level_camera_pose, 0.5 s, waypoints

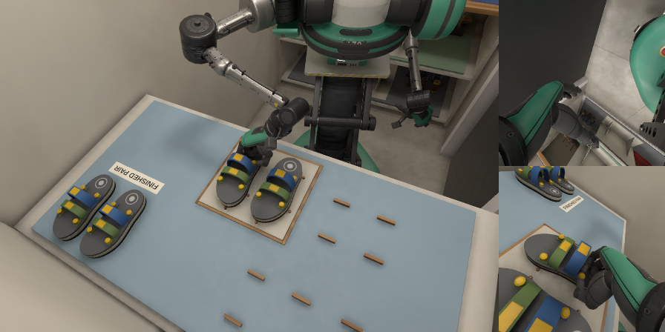R -59 710 508, -5 98 -19, -91 3 41, 5, tips 18 32 107, 18 60 108, 6 44 64, -10 42 57, -22 41 52. L 545 943 872, -5 61 79, -72 -57 39, 96, tips 15 12 123, 21 -106 124, 4 -106 125, -13 -107 122, -28 -104 102. Base. Camera 1596, -8 81 58, 99 10 0
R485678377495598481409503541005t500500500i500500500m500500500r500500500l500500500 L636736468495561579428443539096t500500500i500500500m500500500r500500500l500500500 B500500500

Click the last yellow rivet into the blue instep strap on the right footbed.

R485678377495598481409503541010t500497500i500504500r501499501l501499501 L636736468495562578428443540096
